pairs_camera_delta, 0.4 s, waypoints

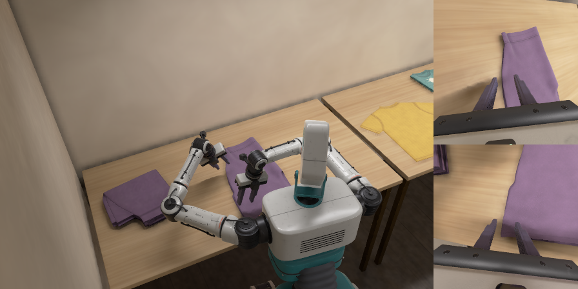R 125 243 1825, -13 71 69, 92 -17 35, 48. L 26 93 2003, 36 34 87, 86 -47 -17, 44. Base. Camera 2278, -6 -75 -66

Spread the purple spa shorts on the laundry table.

R: position x=+62 y=-115 z=+84 rotation rx=+8.8 ry=-6.3 rz=+0.1 | L: position x=-2 y=-42 z=+19 rotation rx=+5.4 ry=-6.5 rz=+5.7 | base forward=+0 left=+0 turn_left=+0.0
